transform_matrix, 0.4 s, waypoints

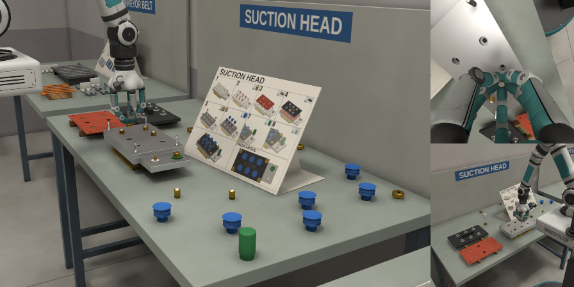R 433 27 132, 0 -1 -100, 1 100 -1, 10, tips 0 -14 146, 12 -4 146, 7 10 146, -8 10 146, -13 -5 146. Base. Camera -126 -1330 526, 51 80 -31, 84 -54 0
matrix: -1.000 0.007 0.004 0.433 0.007 1.000 -0.008 0.027 -0.004 -0.008 -1.000 0.132; gripper: 0.010; thumb: 0.000 -0.014 0.146; index: 0.012 -0.004 0.146; middle: 0.007 0.010 0.146; ring: -0.008 0.010 0.146; little: -0.013 -0.005 0.146
base: 0.000 0.000 0.000

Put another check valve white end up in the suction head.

matrix: -1.000 0.006 0.003 0.434 0.006 1.000 -0.001 0.029 -0.003 -0.001 -1.000 0.129; gripper: 0.000; thumb: 0.000 -0.005 0.140; index: -0.002 0.001 0.137; middle: -0.001 -0.001 0.138; ring: 0.000 0.000 0.138; little: 0.001 -0.001 0.137
